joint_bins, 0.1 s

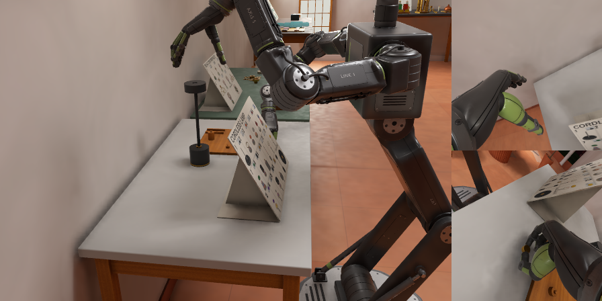R joints 56 75 -97 94 126 -46 -100, 325 -345 10, 0 0 -100, 1 100 0, 5, tips 18 32 106, 19 60 108, 6 44 65, -10 41 58, -21 41 53. L joints 87 30 -36 89 52 -115 33, 550 215 484, 0 0 -100, -100 0 0, 96, tips 15 12 123, 21 -106 124, 4 -106 125, -13 -107 122, -28 -104 102. Torso joints 471. Base. Camera 433 1318 708, 5 -92 -40, -100 -4 -3

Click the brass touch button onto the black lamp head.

131 130 129 130 126 125 133 0 128 128 128 128 128 128 128 129 128 127 129 127 128 128 128 128 128 128 128 128 128 128 255 128 128 128 128 128 128 128 128 128 128 128 128 128 128 128 128 128 128 128
